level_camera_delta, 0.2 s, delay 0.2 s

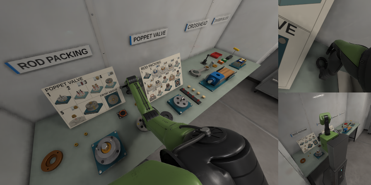R -98 617 567, 0 100 0, -34 0 94, 36, tips 15 11 111, 15 81 112, 6 44 74, -10 40 66. Base. Head -26 49. Camera 641, 0 75 66, 100 0 0

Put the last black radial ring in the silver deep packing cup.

R500525498500499500501t499500500i500500500m500500500r500500500 B500500500
